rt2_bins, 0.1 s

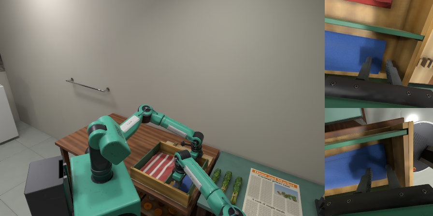R 470 83 56, -6 -3 -100, -83 -55 7, 32. L 676 215 56, 6 4 -100, 83 55 8, 32. Base. Camera -6 -568 912, 43 81 -41, 89 -45 5

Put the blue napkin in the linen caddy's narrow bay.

0 128 128 136 128 128 128 182 128 128 136 128 128 128 180 128 128 128
